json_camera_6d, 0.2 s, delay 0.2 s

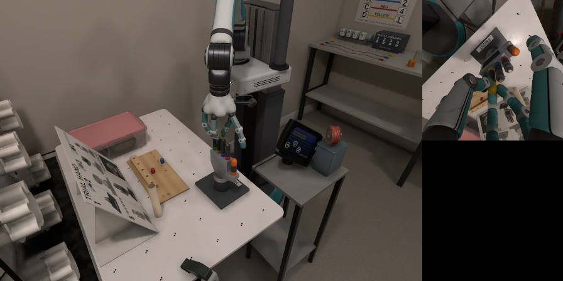R 26 -21 850, 1 81 58, -85 32 -42, 11, tips 0 -13 146, 89 -29 145, 7 10 146, -9 11 146, -90 -29 145. Base. Camera 743, -3 -80 -60
{"arm": {"position": [0.026, -0.021, 0.850], "rotation": [0.530, 0.492, -0.691, -0.848, 0.317, -0.424], "gripper": 0.011, "thumb": [0.000, -0.013, 0.146], "index": [0.089, -0.029, 0.145], "middle": [0.007, 0.010, 0.146], "ring": [-0.009, 0.011, 0.146], "little": [-0.090, -0.029, 0.145]}, "base": [0.000, 0.000, 0.000]}

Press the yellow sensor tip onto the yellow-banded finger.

{"arm": {"position": [0.027, -0.017, 0.854], "rotation": [0.530, 0.493, -0.690, -0.848, 0.319, -0.423], "gripper": 0.000, "thumb": [0.000, 0.002, 0.137], "index": [0.089, -0.029, 0.145], "middle": [-0.001, -0.001, 0.138], "ring": [0.001, -0.002, 0.137], "little": [-0.089, -0.029, 0.145]}, "base": [0.000, 0.000, 0.000]}
